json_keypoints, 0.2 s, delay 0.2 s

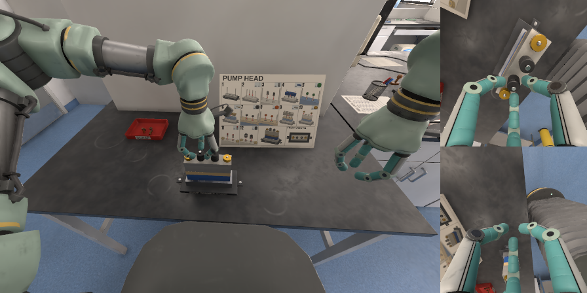R 346 -290 1039, 0 0 -100, -77 64 0, 21, tips 0 -18 147, 16 10 146, -16 9 147. L 427 80 984, 0 0 -100, -51 -86 0, 31, tips 0 24 147, 19 -13 146, -21 -11 146. Base. Head 3 45. Camera 107 3 1332, 70 4 -71, 5 -100 0
{"right": {"points": [345.7, -289.9, 1159.1, 361.3, -303.2, 1039.1, 330.2, -277.0, 1039.1], "thumb": [0.0, -18.2, 146.9], "index": [16.1, 9.6, 146.4], "middle": [-15.9, 8.7, 146.5]}, "left": {"points": [427.4, 78.9, 1103.5, 414.0, 57.6, 983.5, 440.2, 101.4, 983.6], "thumb": [0.0, 24.2, 146.5], "index": [18.8, -13.3, 146.3], "middle": [-20.7, -10.8, 146.0]}, "base": [0.0, 0.0, 0.000], "head": [0.053, 0.785]}

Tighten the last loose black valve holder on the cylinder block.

{"right": {"points": [345.8, -289.7, 1159.0, 361.4, -303.2, 1039.0, 330.2, -276.9, 1038.9], "index": [16.3, 9.6, 146.4], "middle": [-15.9, 8.3, 146.1]}, "left": {"points": [428.4, 78.6, 1103.2, 442.0, 57.7, 983.1, 413.1, 99.6, 983.3], "thumb": [0.0, 23.1, 146.6], "index": [20.3, -11.7, 146.2], "middle": [-21.4, -10.8, 146.1]}, "base": [-0.1, 0.1, 0.000]}
